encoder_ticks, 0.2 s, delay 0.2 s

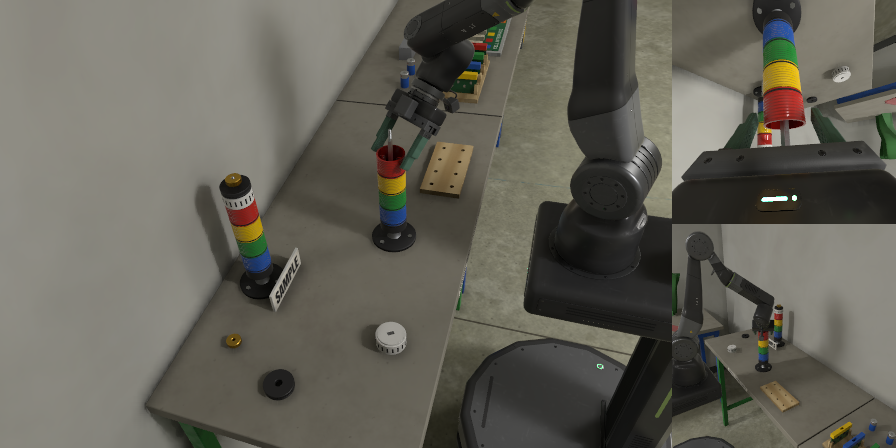R joints 18 22 103 53 57 73, 465 -15 229, 37 59 -72, -85 53 0, 76. Torso joints 520. Base. Camera 200 856 911, 31 -66 -69, -94 -33 -10
2253,2294,3216,2655,2696,2880,76,520,0,0,2048

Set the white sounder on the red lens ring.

2309,2285,3223,2640,2734,2848,76,520,0,0,2048
